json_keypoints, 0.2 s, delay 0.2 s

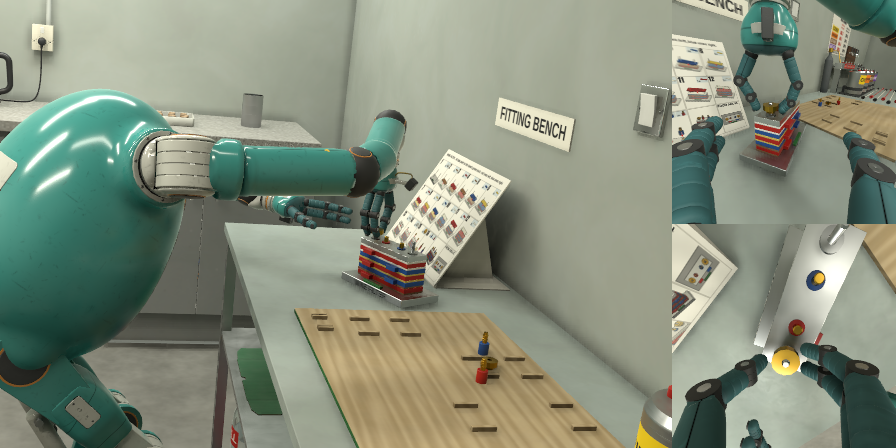R 630 -82 131, 0 0 -100, -89 -46 0, 35, tips 0 -27 145, 12 26 147, -12 26 147. L 556 10 130, 42 -90 -9, -91 -42 0, 126, tips 0 75 145, 12 -74 147, -12 -74 147. Base. Camera -487 -1551 583, 55 80 -24, 84 -54 11
{"right": {"points": [629.2, -81.7, 250.5, 654.3, -68.9, 130.6, 605.3, -94.3, 130.4], "thumb": [0.0, -26.7, 145.5], "index": [11.5, 25.7, 146.7], "middle": [-11.5, 25.6, 146.7]}, "left": {"points": [505.2, 118.1, 140.2, 489.3, -21.1, 129.3, 621.8, 40.4, 129.8], "thumb": [0.0, 75.1, 145.5], "index": [11.5, -74.1, 146.5], "middle": [-11.5, -74.1, 146.5]}, "base": [0.0, 0.0, 0.000]}

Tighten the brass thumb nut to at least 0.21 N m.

{"right": {"points": [628.9, -81.3, 250.0, 649.5, -69.8, 130.1, 609.7, -92.5, 129.8], "thumb": [0.0, -21.7, 145.5], "index": [11.5, 20.7, 146.7], "middle": [-11.5, 20.6, 146.7]}, "left": {"points": [505.3, 118.0, 139.7, 489.4, -21.1, 128.8, 621.9, 40.4, 129.1]}, "base": [-0.1, -0.1, 0.000]}
